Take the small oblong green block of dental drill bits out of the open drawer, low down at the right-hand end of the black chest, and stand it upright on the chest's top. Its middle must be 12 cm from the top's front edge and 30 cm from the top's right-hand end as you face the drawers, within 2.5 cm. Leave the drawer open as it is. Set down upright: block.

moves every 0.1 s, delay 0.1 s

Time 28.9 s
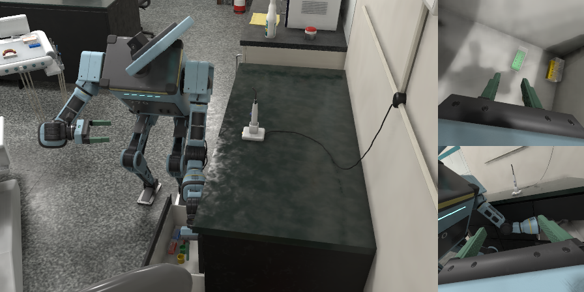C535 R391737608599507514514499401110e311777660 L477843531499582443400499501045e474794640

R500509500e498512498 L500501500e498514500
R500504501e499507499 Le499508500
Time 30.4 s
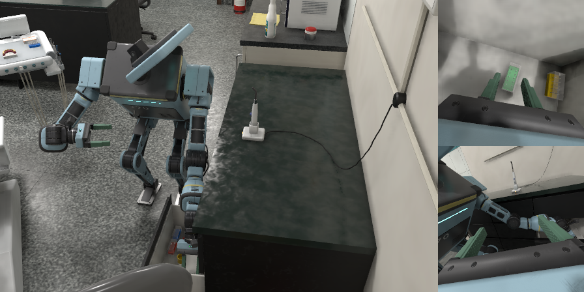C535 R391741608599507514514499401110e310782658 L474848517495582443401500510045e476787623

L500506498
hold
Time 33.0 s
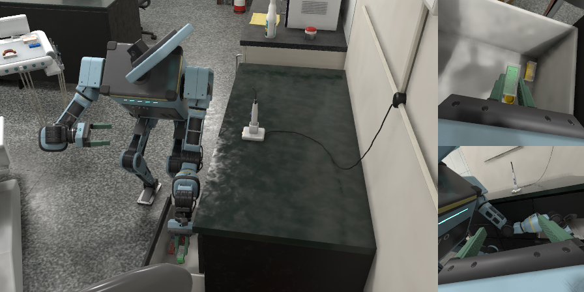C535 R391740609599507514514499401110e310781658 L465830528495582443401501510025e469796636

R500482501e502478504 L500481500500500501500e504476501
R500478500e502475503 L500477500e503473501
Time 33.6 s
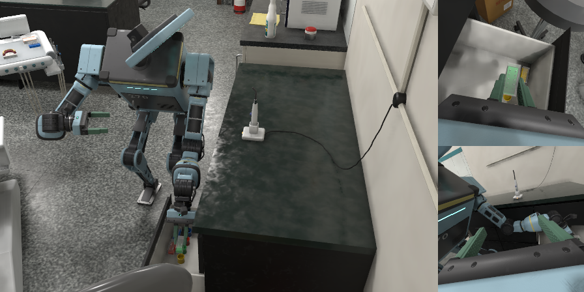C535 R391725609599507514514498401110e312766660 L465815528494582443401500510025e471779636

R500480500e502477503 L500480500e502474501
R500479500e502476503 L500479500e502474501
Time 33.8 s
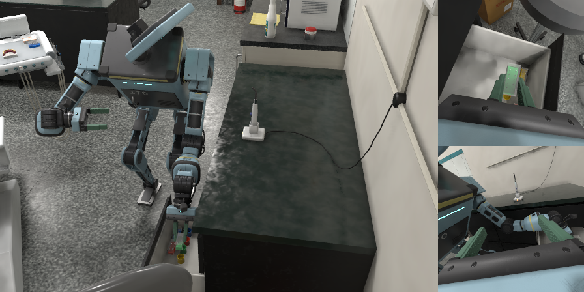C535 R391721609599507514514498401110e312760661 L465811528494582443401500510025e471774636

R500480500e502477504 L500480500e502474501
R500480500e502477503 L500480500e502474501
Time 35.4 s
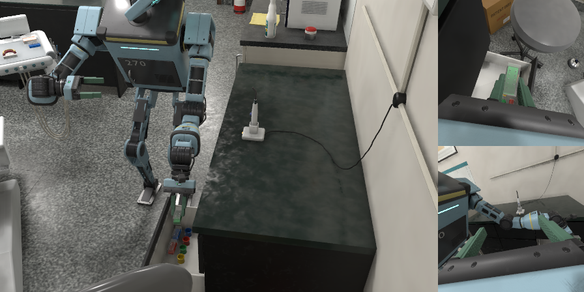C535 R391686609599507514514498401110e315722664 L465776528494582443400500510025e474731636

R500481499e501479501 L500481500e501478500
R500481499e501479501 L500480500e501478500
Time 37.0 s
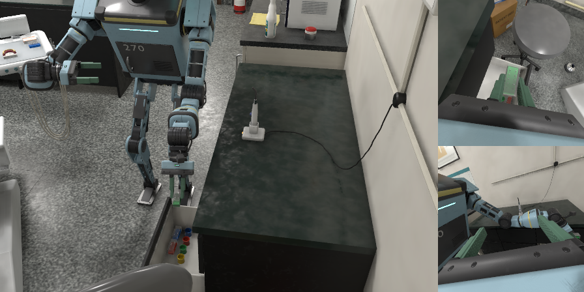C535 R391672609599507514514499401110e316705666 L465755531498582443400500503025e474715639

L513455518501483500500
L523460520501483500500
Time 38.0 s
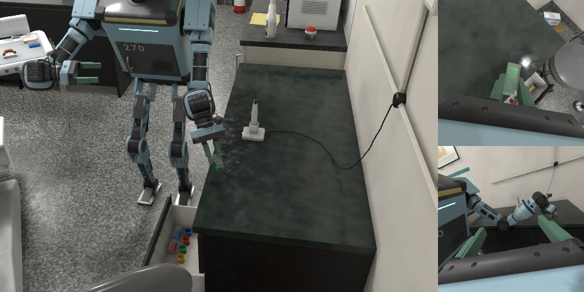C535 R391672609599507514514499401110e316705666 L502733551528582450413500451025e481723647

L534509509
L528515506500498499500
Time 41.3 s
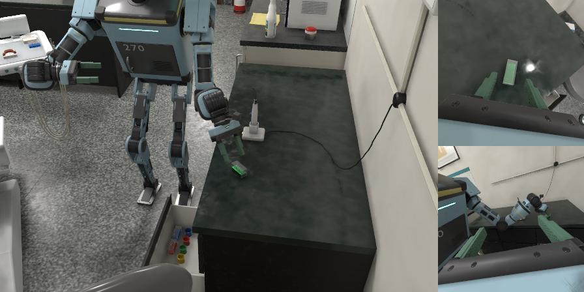C535 R391671609599507514514499401110e316705666 L516733560535580452419500442058e486727653

L488477503489500493500
L488478503489500493504
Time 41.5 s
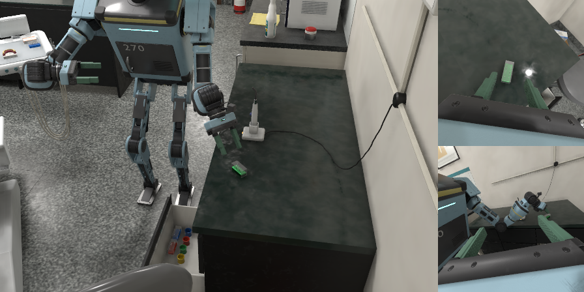C535 R391671609599507514514499401110e316705666 L513727561539575446419500442058e485729655

L490480503490500494500
L492485502492500495500
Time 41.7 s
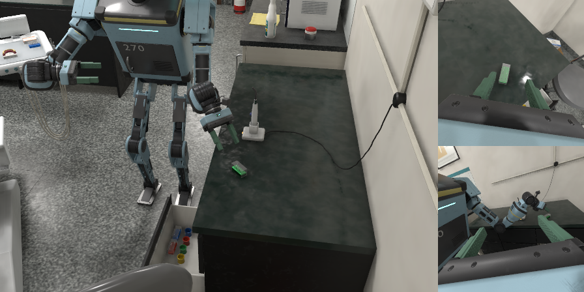C535 R391671609599507514514499401110e316705666 L511722562543568440419500442062e483730657

L495490501495500496500
hold
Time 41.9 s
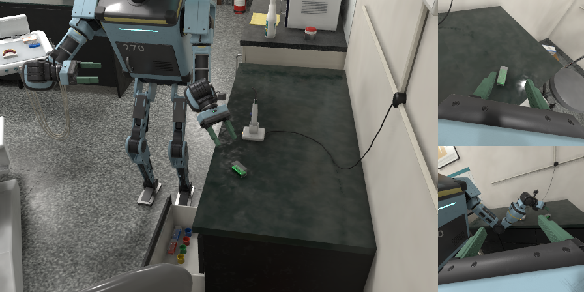C535 R391671609599507514514499401110e316705666 L509719562545562436419499442062e483731659

hold
hold
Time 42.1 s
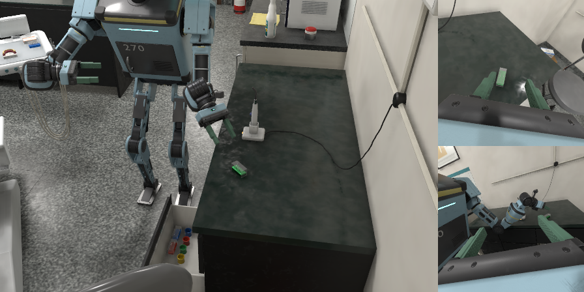C535 R391671609599507514514499401110e316705666 L508717562546560435419500442062e482731659

hold
L500500500
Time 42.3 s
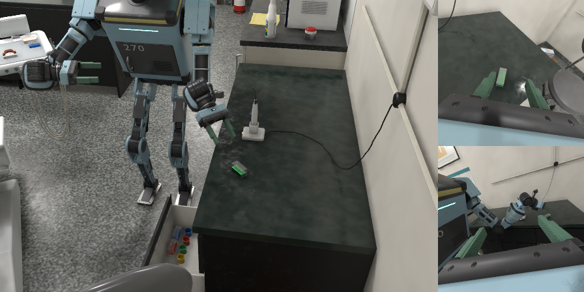C535 R391671609599507514514499401110e316705666 L508718562546560435419500442062e482731659

hold
hold
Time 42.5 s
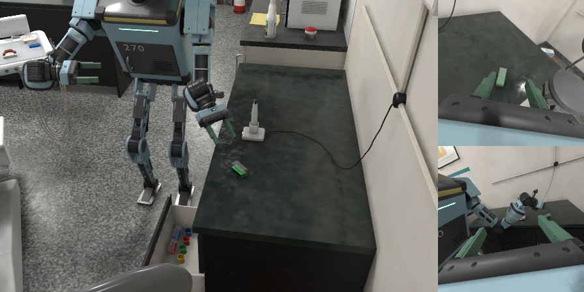C535 R391671609599507514514499401110e316705666 L508718562546560435419500442062e482731659

hold
hold
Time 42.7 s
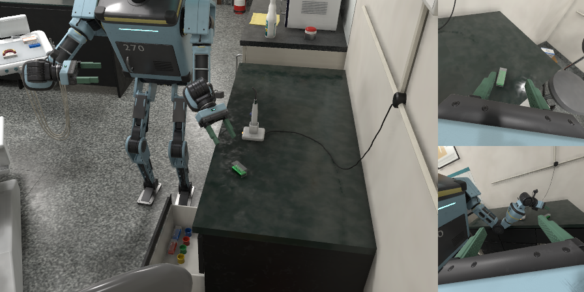C535 R391671609599507514514499401110e316705666 L508718562546560435419500442062e482731659

hold
hold
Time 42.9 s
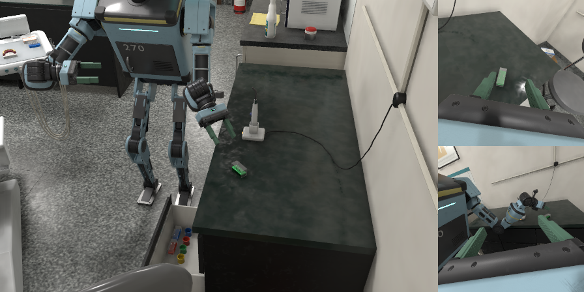C535 R391671609599507514514499401110e316705666 L508718562546560435419500442062e482731659

done
